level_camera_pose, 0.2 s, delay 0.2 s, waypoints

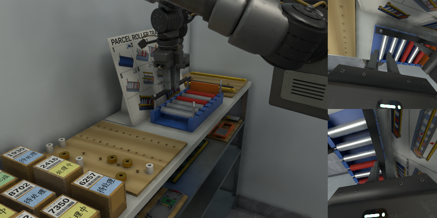R 34 326 1029, 0 100 0, -87 0 49, 17. L 20 280 896, 5 99 9, 48 -11 87, 24. Camera 1247, 0 38 92, 100 0 0
R509581507500600500413500549017 L505570474505599509548489587024

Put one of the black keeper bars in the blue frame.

R508584508500600500413500548008 L505570474505600508548490587024
